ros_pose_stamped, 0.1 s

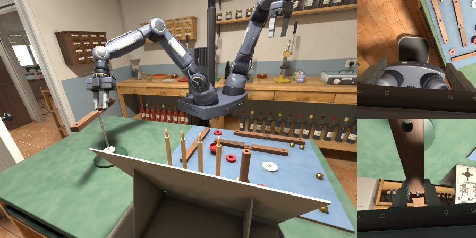R 33 -755 241, 37 -32 -87, 65 76 0, 27. L 377 -8 469, 0 0 -100, 0 -100 0, 110. Base. Camera 766 -880 459, -74 53 -42, 61 79 -7
right_pose: {position: {x: 0.0333, y: -0.7549, z: 0.2410}, orientation: {x: 0.338, y: 0.906, z: -0.089, w: 0.239}}
right_gripper: {position: 0.0274}
left_pose: {position: {x: 0.3773, y: -0.0084, z: 0.4689}, orientation: {x: -1.000, y: 0.000, z: 0.001, w: 0.001}}
left_gripper: {position: 0.1100}
base: {forward: 0.0000, left: 0.0000, turn_left: 0.000}

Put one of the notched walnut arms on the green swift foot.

right_pose: {position: {x: 0.0333, y: -0.7552, z: 0.2231}, orientation: {x: 0.339, y: 0.905, z: -0.090, w: 0.239}}
right_gripper: {position: 0.0000}
left_pose: {position: {x: 0.3773, y: -0.0083, z: 0.4690}, orientation: {x: -1.000, y: 0.000, z: 0.001, w: 0.000}}
